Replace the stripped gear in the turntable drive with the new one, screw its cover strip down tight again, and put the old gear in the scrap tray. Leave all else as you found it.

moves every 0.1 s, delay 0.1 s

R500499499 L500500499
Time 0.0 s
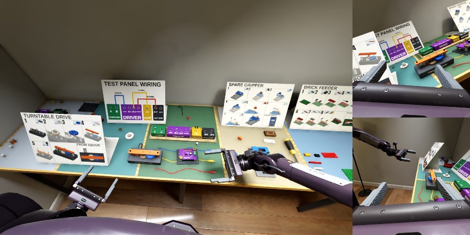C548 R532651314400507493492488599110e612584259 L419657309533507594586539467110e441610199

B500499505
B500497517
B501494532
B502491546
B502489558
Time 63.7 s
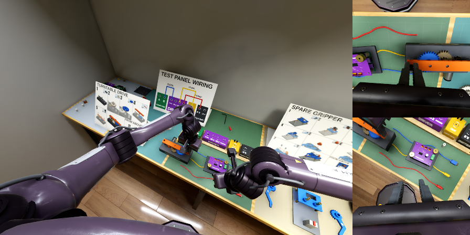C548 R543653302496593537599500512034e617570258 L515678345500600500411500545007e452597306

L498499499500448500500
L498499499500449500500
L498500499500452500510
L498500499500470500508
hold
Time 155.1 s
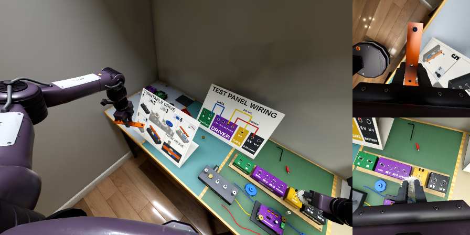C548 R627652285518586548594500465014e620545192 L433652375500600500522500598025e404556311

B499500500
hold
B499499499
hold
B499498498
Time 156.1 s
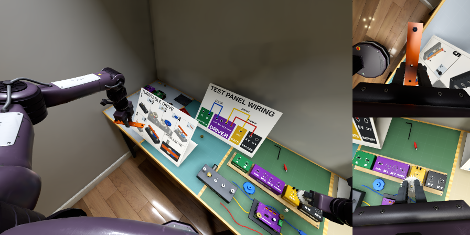C548 R627652285518586548594500465014e621545192 L433652374500600500522500598025e404556311

B497498497
B497497497
B497497497
B497497497
B497497497
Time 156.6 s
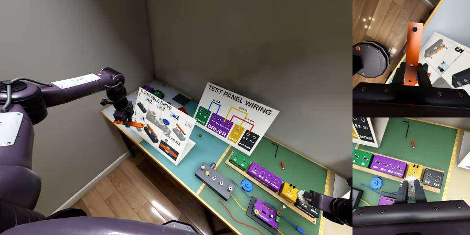C548 R627652285518586548594500465014e621545192 L433652374500600500522500598025e404556311

B497497497
B496496496
B496496496
B496496496
B496497496
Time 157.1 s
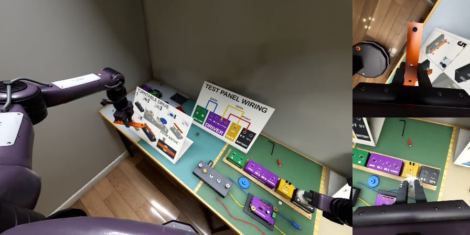C548 R627652285518586548594500465014e621545192 L433652374500600500522500598025e404556311

B496497496
B496496496
B496496496
B497496497
B497497497
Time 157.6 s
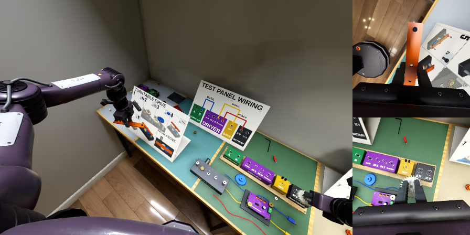C548 R627652285518586548594500465014e621545192 L433652374500600500522500598025e404556311

B496497496
B496496496
B496496496
B496497496
B497497497
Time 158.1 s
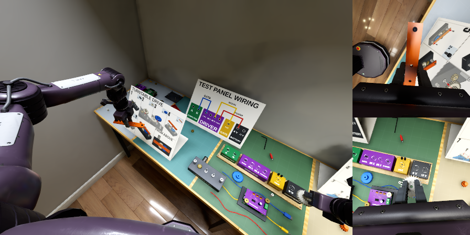C548 R627652285518586548594500465014e621545192 L433652374500600500522500598025e404556311

B497497497
B497497497
B497497497
B497497497
B497498497
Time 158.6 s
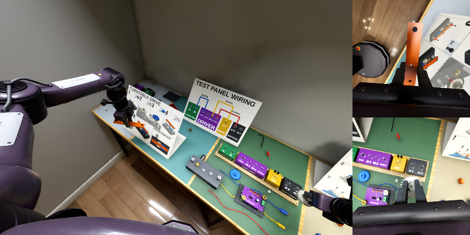C548 R627652285518586548594500465014e621545192 L433652374500600500522500598025e404556311

B498498498
B498498498
B498498498
B498498498
hold
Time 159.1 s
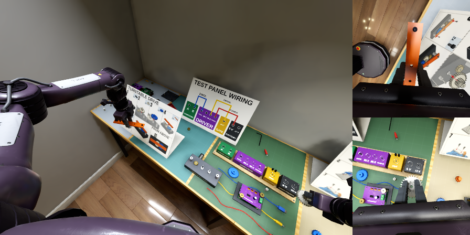C548 R627652285518586548594500465014e621545192 L433652374500600500522500598025e404556311

B499499499
hold
B499499499
hold
hold
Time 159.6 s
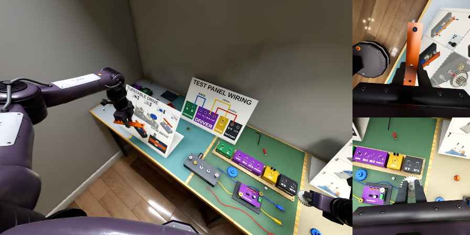C548 R627652285518586548594500465014e621545192 L433652374500600500522500598025e404556311

B499499499
B498498498
B496496496
B494495495
B494494494
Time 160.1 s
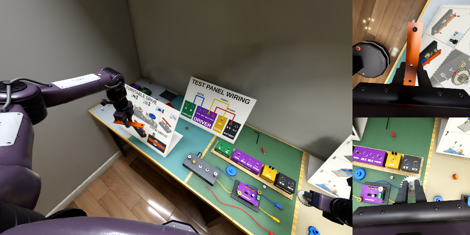C548 R627652285518586548594500465014e621545192 L433652374500600500522500598025e404556310

B494494493
B494494494
B495495495
B496497496
hold
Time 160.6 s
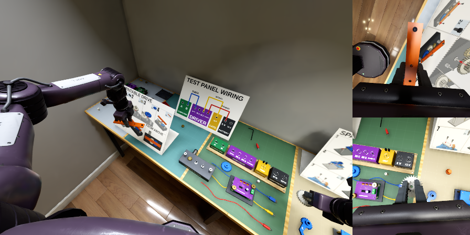C548 R627652285518586548594500465014e620545192 L433652375500600500522500598025e404556311

hold
hold
B500499500
B499499499
B499499499
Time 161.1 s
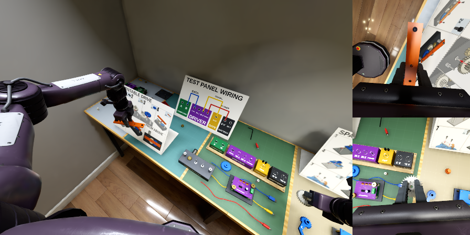C548 R627652285518586548594500465014e621545191 L433652374500600500522500598025e405556311

B499499498
B498498498
B498498498
B498498498
B498498498
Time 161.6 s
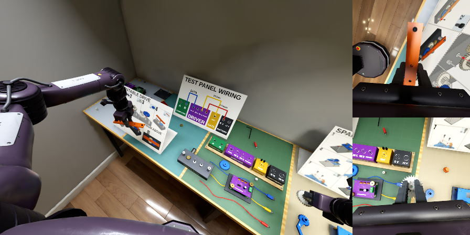C548 R627652285518586548594500465014e621545192 L433652374500600500522500598025e404556311

B497497498
B497497498
B497497497
B497497497
B497497497
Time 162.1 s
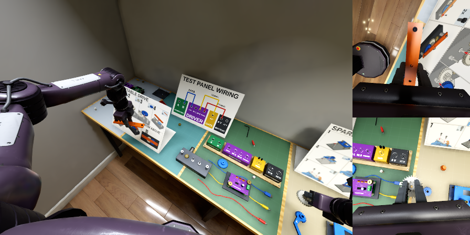C548 R627652285518586548594500465014e621545192 L433652374500600500522500598025e404556311

B497497497
B497497496
B496497496
B496497496
B496496496
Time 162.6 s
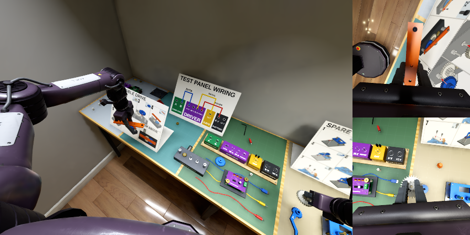C548 R627652285518586548594500465014e621545192 L433652374500600500522500598025e404556311

B496496496
B496496497
B496497497
B496497496
B497496496
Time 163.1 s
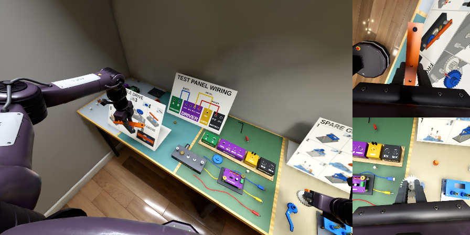C548 R627652285518586548594500465014e621545192 L433652374500600500522500598025e404556311

B497496496
B496497496
B496497496
B496496496
B496496497
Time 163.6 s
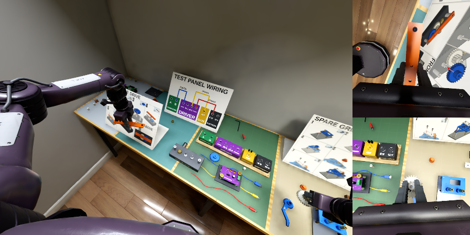C548 R627652285518586548594500465014e621545192 L433652374500600500522500598025e404556311

B497497497
B497497497
B497497496
B497497497
B497497497
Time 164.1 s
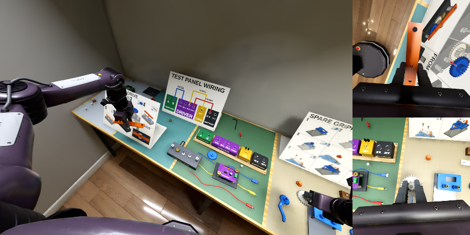C548 R627652285518586548594500465014e621545192 L433652374500600500522500598025e404556311

B497498498
B498498498
B498498498
B498498498
B498498498
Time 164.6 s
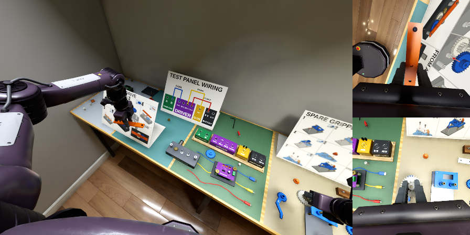C548 R627652285518586548594500465014e621545192 L433652374500600500522500598025e404556311

hold
B499499499
B499499499
hold
B499500499
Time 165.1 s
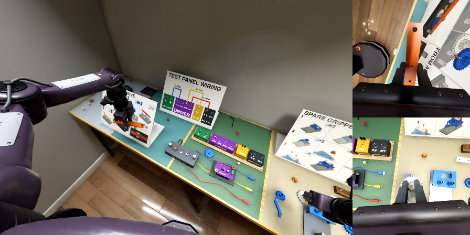C548 R627652285518586548594500465014e621545192 L433652374500600500522500598025e404556311

hold
B496496496
B489489489
B484485484
B487487487
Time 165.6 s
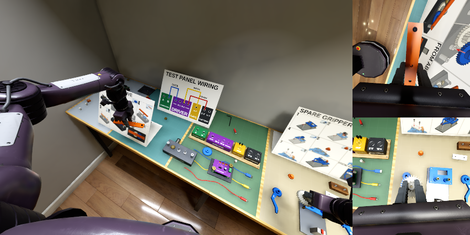C548 R627652284518586548594499465014e622545191 L433653373501600500522500598025e404556309

hold
hold
hold
hold
hold
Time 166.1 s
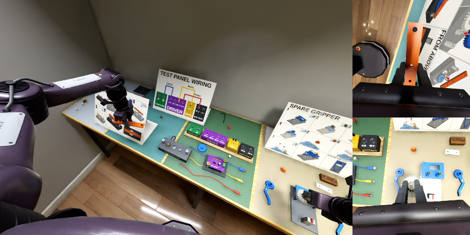C548 R626652286518586548594500466014e621545192 L432653375500600500522500598025e405556311

hold
hold
hold
hold
hold
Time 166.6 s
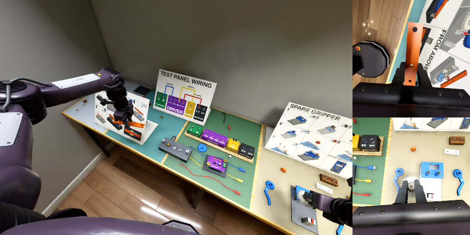C548 R627652285518586548594500465014e620545192 L433652375500600500522500598025e404556312

R499499500
hold
R499499497
hold
hold
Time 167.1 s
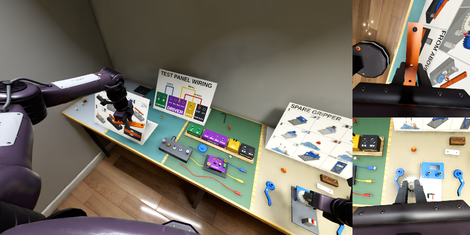C548 R627652285518586548594500465014e621545191 L433652374500600500522500598025e404556311

hold
R490500505500498500500
R478501511499496500500
R467502516499494500500
R459503521499493500500 L499499499
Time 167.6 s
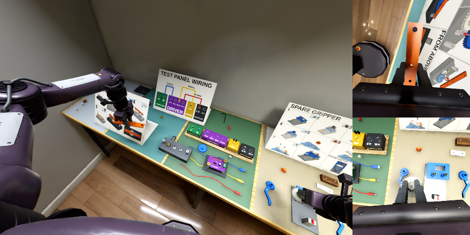C548 R620653289516586548595500469014e622546194 L433652374500600500522500598025e404556311

R454503524499493500500
R452502525499493500500
R452502525499492500500
R451501525500492500500
R451501525500493501500
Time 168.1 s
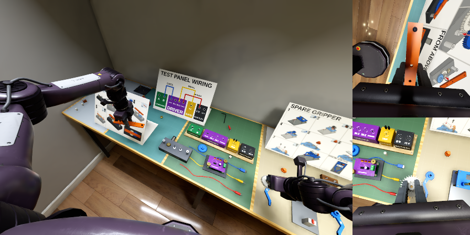C548 R595655302509587548599499483014e627555210 L433652374500600500522500598025e404556311

R451501525500493501500e499519549
R452500526500492500500
R453500526500492500500
R451501525500493500500
R452500525500493500500
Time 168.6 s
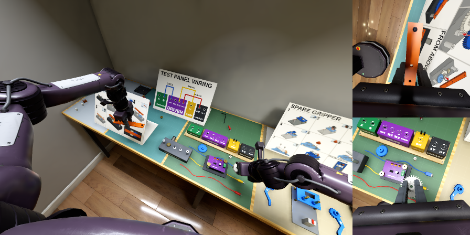C548 R568656317501587549600500498014e626566236 L433652374500600500522500598025e404556310

R452500525500492500500
R452500525500492500500e474513548
R452500525500493500500e471511546
R452501525500493500500e469510542
R452502525501493501500
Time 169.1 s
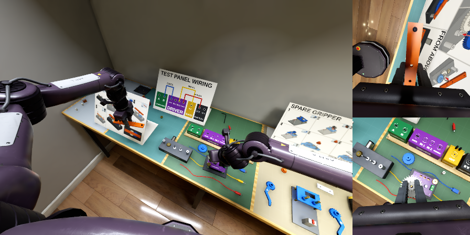C548 R541656332494588548599500512014e613574262 L433652374500600500522500598025e404556310

R453502525501493501500
R453503524501492500500
R453504525501492500500
R453506525501493501500
R454508524502493501500
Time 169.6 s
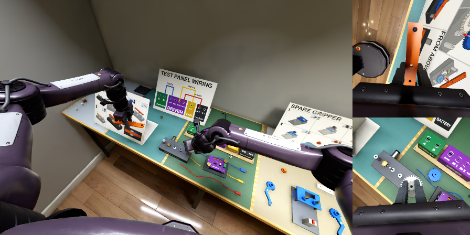C548 R515659347487587547597500526014e593579280 L433652374500600500522500598025e404556310

R459512521502492500500
R465515518501493501500
R476517512501494501500
R488518506502495500500
R496511501
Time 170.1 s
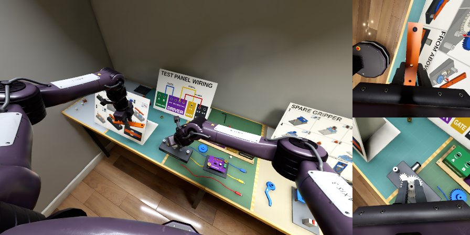C548 R496667357480586547592500539014e574582288 L433652374500600500522500598025e405556310

hold
R502499499500499501500
hold
R501499499500500500500
R501499498500501500500
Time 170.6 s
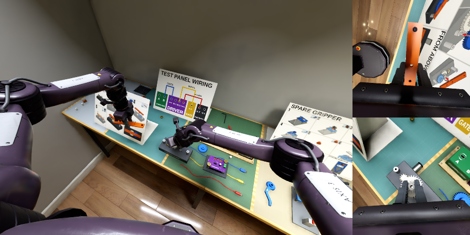C548 R495669358479586547591500540014e572584288 L433652374500600500522500598025e404556310

R501500498500505500500
R502501497500508500500
R502501497500506500500
R502502498
R501503499
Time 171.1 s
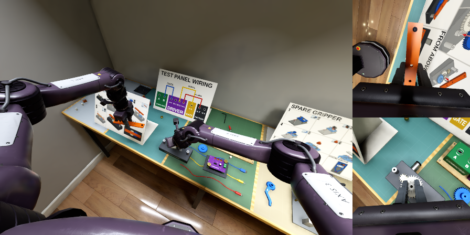C548 R495670357483586548595500532014e571585288 L433652374500600500522500598025e405556310

R501504499
R501504498
R501503498
hold
hold
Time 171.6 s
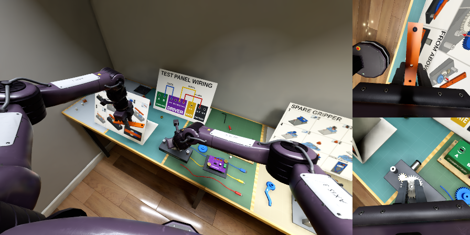C548 R495672357483586548595500532014e570586288 L433652374500600500522500598025e404556310

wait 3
R502499498
hold
hold
R502503498
R502508498500499499500
R502510498
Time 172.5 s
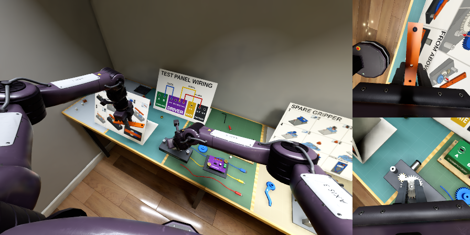C548 R496673357483586549595501532014e571586287 L433652374500600500522500598025e405556310

R502509498
R502509498
R502509498
R502507498
R502504498
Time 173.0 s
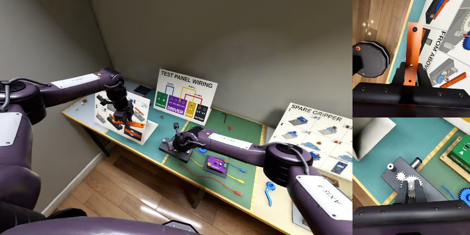C548 R496678357483586549594500533014e569588287 L433652374500600500522500598025e405556310

hold
hold
R502501498500500500517
hold
hold
hold
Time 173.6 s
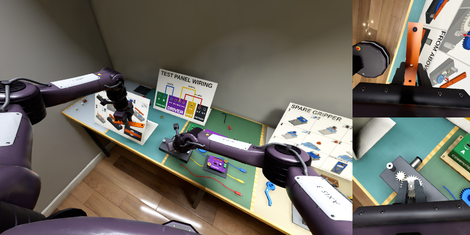C548 R495679357483586549594500534014e569588287 L433652374500600500522500598025e405556310

hold
hold
R500496499
R501493499
R501490499
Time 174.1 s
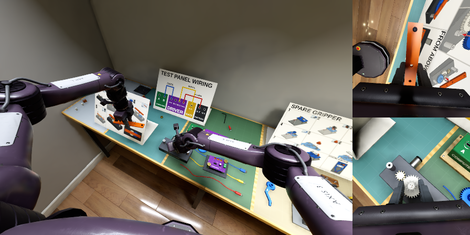C548 R496679357483586548594500533031e568588287 L433652374500600500522500598025e405556310

R501488499
R504485499500501500500
R510481499499503500500
R522480500499504500503
R536483502499505500500
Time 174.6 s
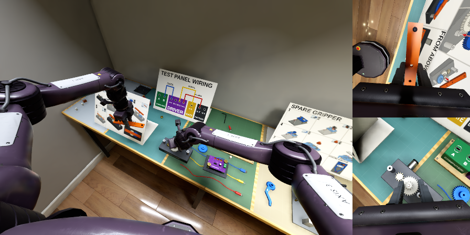C548 R499671357484586548595500531031e572586287 L433652374500600500522500598025e405556310

R546490502498506500500
R550497502498506500500
R551504503498506499500
R549510503498506499500
R544517503498506500500
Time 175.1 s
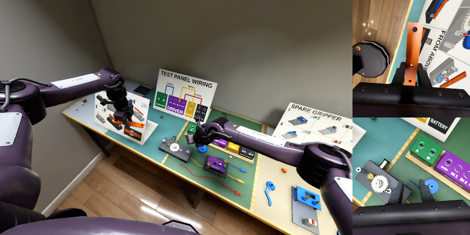C548 R524669359491588547598500520034e587582283 L433652374500600500522500598025e404556310

R537523501499506500500
R526524500499505499500
R514522499499504499500
R506515499500503500500
R502507498
